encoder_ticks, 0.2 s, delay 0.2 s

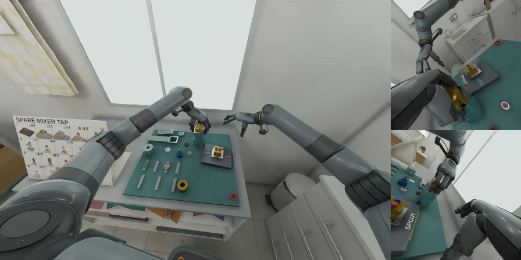R joints 61 41 -54 70 107 -44 -45, 710 -47 113, 14 30 -94, 38 86 33, 96, tips 17 -13 122, 29 106 123, 6 107 125, -18 107 121. L joints 52 42 -37 79 90 -78 -50, 639 134 116, 0 0 -100, -11 99 0, 46, tips 17 -16 124, 26 -78 124, 6 -78 124, -13 -40 63. Torso joints 637. Base. Head 15 43. Camera 131 21 598, 71 19 -68, 26 -97 0
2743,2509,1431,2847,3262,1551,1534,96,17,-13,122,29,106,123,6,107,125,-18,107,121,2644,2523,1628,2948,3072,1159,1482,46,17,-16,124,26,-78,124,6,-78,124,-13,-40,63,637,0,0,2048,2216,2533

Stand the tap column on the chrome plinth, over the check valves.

2743,2509,1430,2847,3262,1552,1535,96,17,-13,122,29,106,124,6,107,125,-18,107,121,2645,2524,1629,2950,3072,1157,1484,31,19,-44,117,25,-61,122,6,-62,120,-13,-41,58,637,0,0,2048,2216,2533
